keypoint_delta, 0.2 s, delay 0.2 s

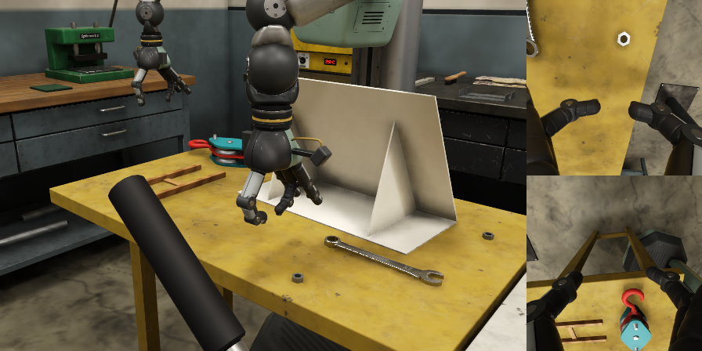R -308 261 1459, 0 100 0, 68 0 73, 72, tips 0 -46 145, 23 103 129, 0 44 147, -23 102 129. L 13 319 737, 0 100 0, -62 0 -78, 28, tips 0 24 129, 23 -98 133, 0 -22 131, -23 -101 131. Base. Camera 1263, 0 32 95, 100 0 0

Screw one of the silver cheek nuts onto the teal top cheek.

R500500500499500500499500500t500500500i500500500r500500500 L537527461497499496503500503t500500500i500495495m500499500r500498498 B500500500
